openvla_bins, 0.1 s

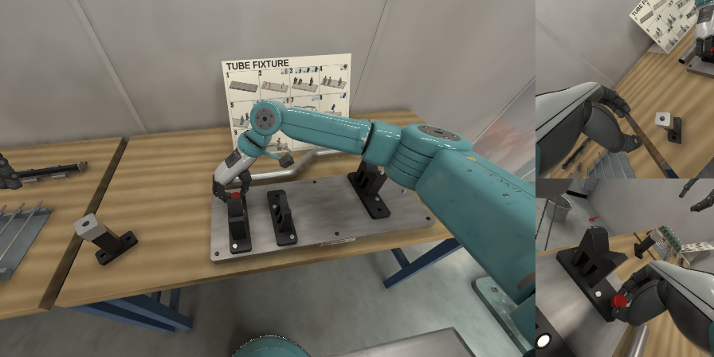R -84 44 528, 1 65 76, -92 30 -24, 19, tips 14 30 124, 21 65 125, 4 62 124. L -409 29 295, 0 66 75, 0 75 -66, 47, tips 15 -16 125, 24 -77 126, 6 -78 125. Base. Camera 1337, 0 -67 -75

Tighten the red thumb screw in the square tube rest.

128 128 128 128 150 155 12 128 125 129 128 130 129 128 129 128 128 128 128 128 128 128 126 128 128 128 128 128 128 128 128 128 128 128 128
